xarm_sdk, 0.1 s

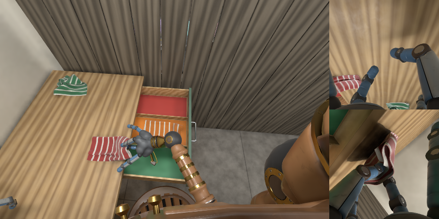R 449 108 912, 30 83 -47, 16 44 88, 0, tips 0 -12 182, 124 0 174, 0 8 183, -116 0 177. L 266 588 998, 13 -5 -99, -39 91 -10, 44, tips 0 32 179, 146 0 158, 0 -32 179, -146 0 158. Base. Head -15 57. Camera 99 -14 1738, 53 -14 -84, -26 -97 0
right.set_servo_cartesian([449.1, 108.5, 911.8, 118.1, 0.0, 159.8])
right.set_gripper_position(0)
right.move_thumb(0.0, -11.6, 181.8)
right.move_index(124.0, -0.1, 174.2)
right.move_middle(-0.3, 7.7, 182.7)
right.move_ring(-115.7, 0.0, 177.1)
left.set_servo_cartesian([266.3, 587.7, 998.1, -174.2, 5.6, -156.2])
left.set_gripper_position(190)
left.move_thumb(0.0, 31.6, 178.6)
left.move_index(145.7, 0.0, 157.6)
left.move_middle(0.4, -31.5, 178.6)
left.move_ring(-145.9, -0.2, 157.7)
base.move(0.0, 0.0, 0.0)
head.move(-15.0, 57.0)

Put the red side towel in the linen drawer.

right.set_servo_cartesian([449.8, 110.3, 914.7, 118.9, 0.1, 159.8])
right.move_thumb(0.0, 5.7, 171.9)
right.move_index(129.2, -0.1, 170.7)
right.move_middle(-0.3, -16.2, 170.1)
right.move_ring(-115.5, 0.0, 177.2)
left.set_servo_cartesian([266.1, 587.8, 998.1, -174.2, 5.6, -156.2])
left.set_gripper_position(192)
left.move_index(145.9, 0.0, 157.4)
left.move_middle(0.3, -31.4, 178.6)
left.move_ring(-146.0, -0.2, 157.9)
